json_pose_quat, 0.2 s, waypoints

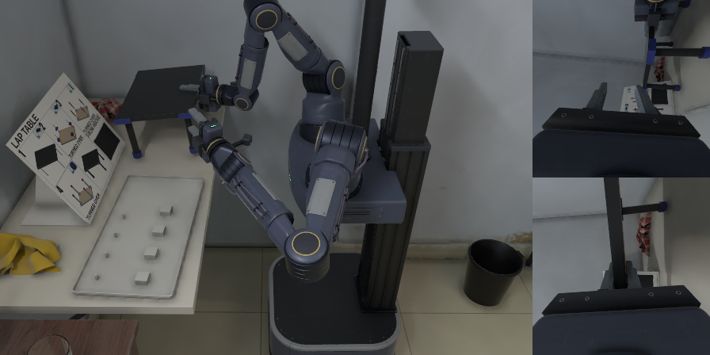R 519 -238 170, 93 -36 -8, -8 1 -100, 16. L 453 66 229, 55 -82 16, 11 -12 -99, 50. Base. Camera 265 1280 918, -1 -81 -59, -100 1 0
{"right": {"position": [0.519, -0.238, 0.170], "rotation": [0.378, -0.422, 0.602, -0.563], "gripper": 0.016}, "left": {"position": [0.453, 0.066, 0.229], "rotation": [0.230, -0.179, 0.622, -0.727], "gripper": 0.050}, "base": [0.000, 0.000, 0.000]}

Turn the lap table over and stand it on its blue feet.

{"right": {"position": [0.517, -0.239, 0.156], "rotation": [0.400, -0.401, 0.582, -0.583], "gripper": 0.000}, "left": {"position": [0.452, 0.066, 0.229], "rotation": [0.230, -0.178, 0.622, -0.727]}}
